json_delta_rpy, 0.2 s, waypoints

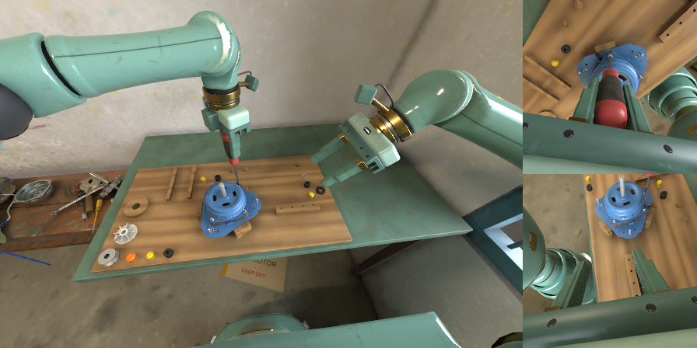R 401 -167 247, -1 71 -71, 100 1 -1, 58. L 503 28 235, 0 0 -100, -86 -51 0, 29. Base. Camera 163 -9 523, 65 -7 -75, -11 -99 0

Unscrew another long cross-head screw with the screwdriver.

{"right": {"position": {"x": 0.1, "y": 0.0, "z": -0.1}}, "left": {"position": {"x": 0.6, "y": -0.1, "z": 0.5}, "rotation": {"roll": 0.0, "pitch": 0.0, "yaw": -30.0}, "grip": 0.00}, "base": {"forward": -0.1, "left": 0.0, "turn_left": 0.0}}
